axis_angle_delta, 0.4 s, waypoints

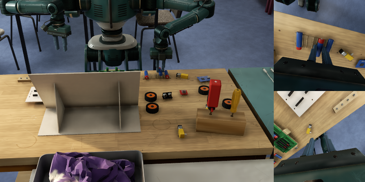R 321 -251 172, 0 0 -100, -43 -91 0, 35. L 346 253 43, 1 0 -100, 1 100 0, 17. Base. Camera 1807 39 844, -84 5 -54, 6 100 0

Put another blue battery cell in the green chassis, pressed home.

right position: 0.0 0.0 0.0
left position: 1.1 -2.0 5.6; rotation: 0.57 0.68 0.46 0.2; gripper: 1.4
